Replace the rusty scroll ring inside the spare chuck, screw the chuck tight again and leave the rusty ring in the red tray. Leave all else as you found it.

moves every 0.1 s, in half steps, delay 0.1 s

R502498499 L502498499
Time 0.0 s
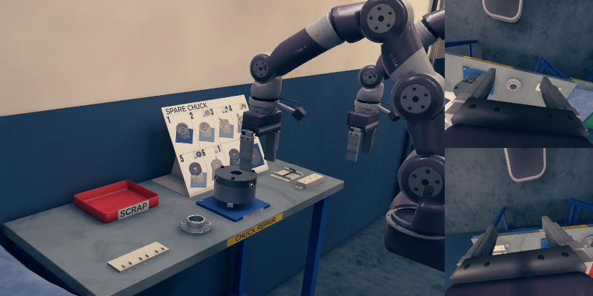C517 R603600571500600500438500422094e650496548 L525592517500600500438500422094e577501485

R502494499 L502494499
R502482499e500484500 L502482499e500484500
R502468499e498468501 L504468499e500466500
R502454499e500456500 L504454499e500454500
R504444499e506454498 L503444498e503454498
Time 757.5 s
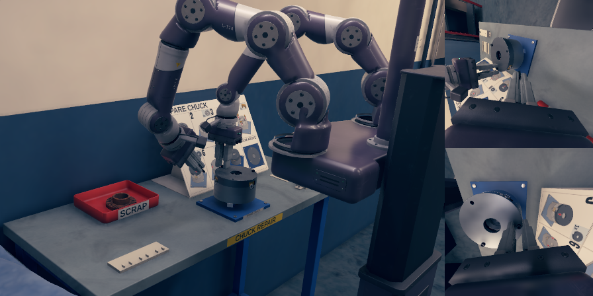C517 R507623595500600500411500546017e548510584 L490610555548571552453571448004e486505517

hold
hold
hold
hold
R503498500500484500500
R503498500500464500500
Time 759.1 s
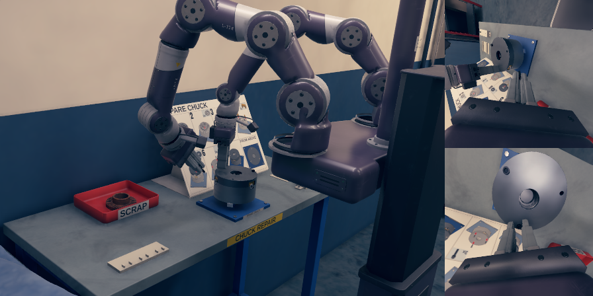C517 R507623595500600500489500401017e548510584 L490610555548571552453571448004e486505517

R504498502500384500500
R504498502500384500500
R504498499500384500500
R504498499500384500500
R503498500500384500500
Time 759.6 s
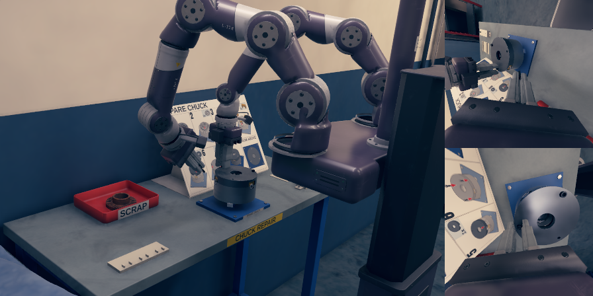C517 R507623596500600500580500441017e548510584 L490610555548571552453571448004e486505517

R503498500500386500500
R501498499501386501500
R501498499500384503500
R503500500499384501500
R503500500500390500500
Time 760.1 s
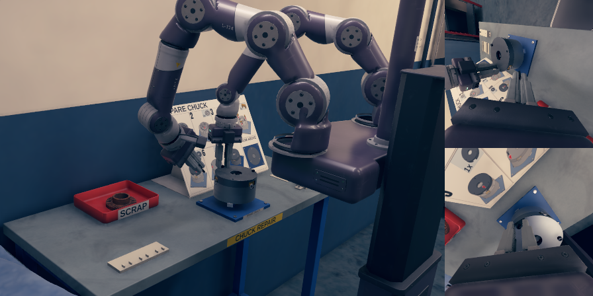C517 R507623595500600500592500540017e548510584 L490610555548571552453571448004e486505517

R503498500500414500500
R503498500500446500500
R503498500500474500500
R503498500
hold
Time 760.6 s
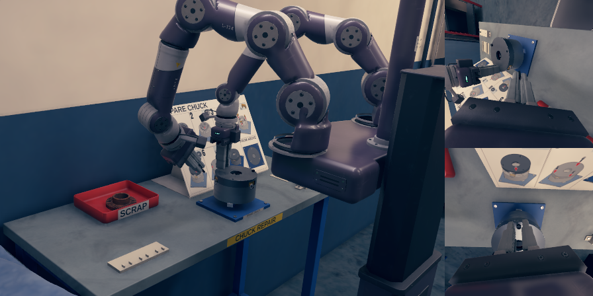C517 R507623595500600500549500587017e548510584 L490610555548571552453571448004e486505517

R503498500501502501483
hold
R503498500499500501500
hold
R503498500500502500500
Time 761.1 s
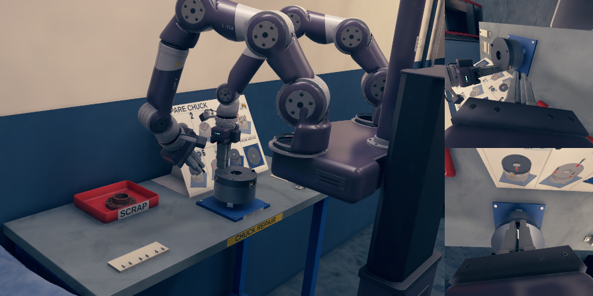C517 R507623595500600500548500588009e548510584 L490610555548571552453571448004e486505517

R503498500500516500500
R503498500500536500500
R503498500500568500500
R503498500500596500500
R503498500500612500500
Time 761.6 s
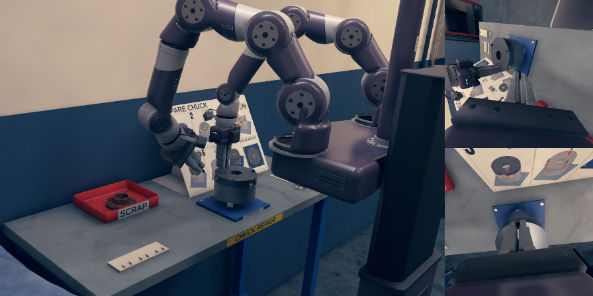C517 R507623595500600500570500572009e548510584 L490610555548571552453571448004e486505517

R503498500500616500500
R504498502500616500500
R504498502500616500500
R503498500500616500500
R503498500500616500500
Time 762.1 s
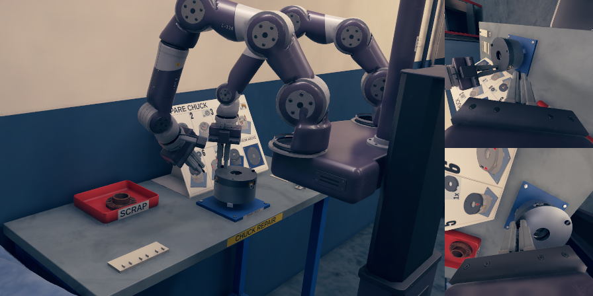C517 R507623595500600500597500477009e548510584 L490610555548571552453571448004e486505517

R503498500500616500500
R504498502500616500500
R504498502500616500500
R504498502500616500500
R506498500500616500500
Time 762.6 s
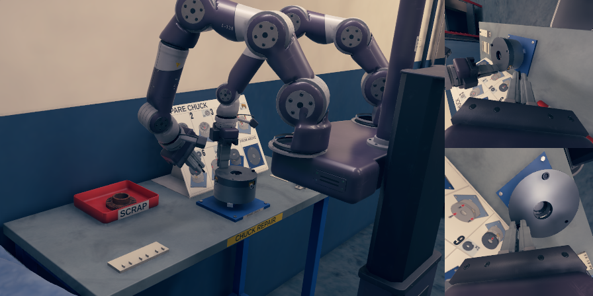C517 R507623595500600500529500404009e548510584 L490610555548571552453571448004e486505517

R504498499500616500500
R504498499500614500500
R506498500499614501500
R506498500499616501500
R504498502499616499500
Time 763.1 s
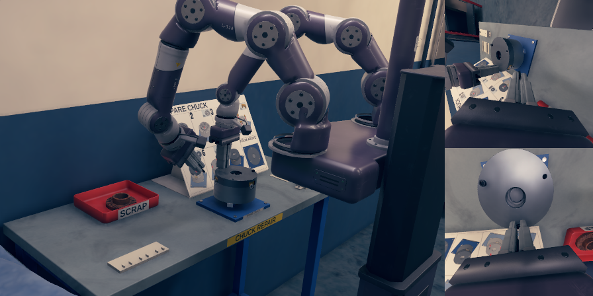C517 R507623595500600500432500427009e548510584 L490610555548571552453571448004e486505517

R504498502499616499500
R504498502500616500500
R503498500500616500500
R503496500500616500500
R503496500500616500500
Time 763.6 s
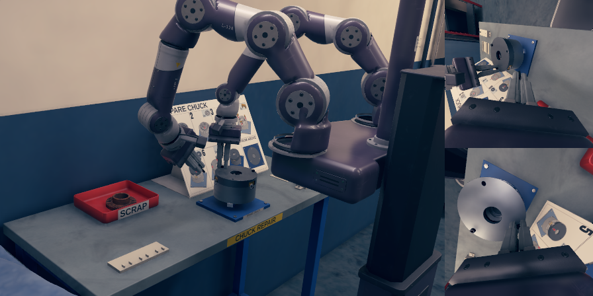C517 R507623595500600499403500523009e548510585 L490610555548571552453571448004e486505517

R503496500500616500500
R503496500500616500500
R503496500500610500500
R503496500501584499500
R503496500501554499500
